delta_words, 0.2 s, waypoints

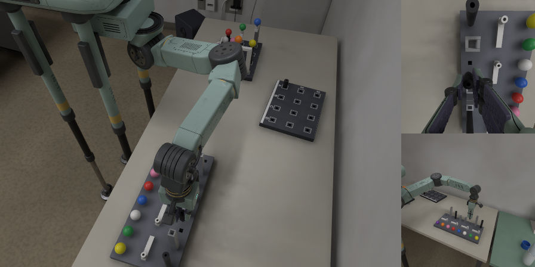R -59 767 344, 0 100 0, -96 0 29, 16. Base. Camera 876, -1 78 63, 100 1 0

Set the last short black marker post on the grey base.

R right 22 up 28 away 33 cw 1 close 16 B500500500
